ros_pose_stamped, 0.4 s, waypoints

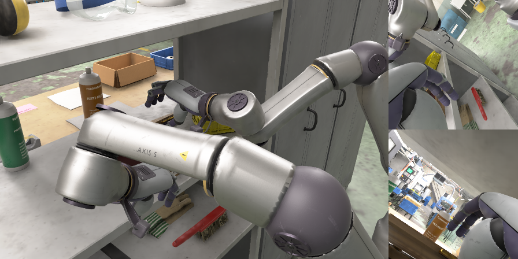R 632 -25 1160, 69 -15 -71, 69 -15 70, 52, tips 17 18 137, 26 86 138, 5 87 138, -15 86 134. L 502 203 1073, 26 -23 -94, 21 96 -18, 60, tips 16 -13 137, 26 -89 138, 5 -90 138, -15 -90 134. Camera 162 650 1554, 42 -77 -47, -88 -48 0
right_pose: {position: {x: 0.6318, y: -0.0249, z: 1.1600}, orientation: {x: 0.720, y: 0.580, z: 0.241, w: 0.295}}
right_gripper: {position: 0.0516}
right_thumb: {thumb_x: 0.0168, thumb_y: 0.0183, thumb_z: 0.1369}
right_index: {index_x: 0.0257, index_y: 0.0862, index_z: 0.1378}
right_middle: {middle_x: 0.0055, middle_y: 0.0867, middle_z: 0.1379}
right_ring: {ring_x: -0.0149, ring_y: 0.0861, ring_z: 0.1342}
left_pose: {position: {x: 0.5019, y: 0.2029, z: 1.0725}, orientation: {x: 0.091, y: 0.980, z: -0.104, w: 0.143}}
left_gripper: {position: 0.0595}
left_thumb: {thumb_x: 0.0162, thumb_y: -0.0132, thumb_z: 0.1367}
left_index: {index_x: 0.0259, index_y: -0.0888, index_z: 0.1377}
left_middle: {middle_x: 0.0055, middle_y: -0.0896, middle_z: 0.1378}
left_ring: {ring_x: -0.0153, ring_y: -0.0904, ring_z: 0.1336}

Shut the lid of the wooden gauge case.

right_pose: {position: {x: 0.5953, y: -0.0160, z: 1.0948}, orientation: {x: 0.726, y: 0.585, z: 0.229, w: 0.281}}
right_gripper: {position: 0.0496}
right_thumb: {thumb_x: 0.0164, thumb_y: 0.0175, thumb_z: 0.1369}
right_index: {index_x: 0.0258, index_y: 0.0842, index_z: 0.1378}
right_middle: {middle_x: 0.0055, middle_y: 0.0857, middle_z: 0.1379}
right_ring: {ring_x: -0.0148, ring_y: 0.0852, ring_z: 0.1337}
left_pose: {position: {x: 0.5019, y: 0.2028, z: 1.0726}, orientation: {x: 0.091, y: 0.980, z: -0.104, w: 0.144}}
left_gripper: {position: 0.0598}
left_thumb: {thumb_x: 0.0163, thumb_y: -0.0131, thumb_z: 0.1367}
left_index: {index_x: 0.0257, index_y: -0.0891, index_z: 0.1377}
left_middle: {middle_x: 0.0055, middle_y: -0.0903, middle_z: 0.1377}
left_ring: {ring_x: -0.0151, ring_y: -0.0906, ring_z: 0.1337}
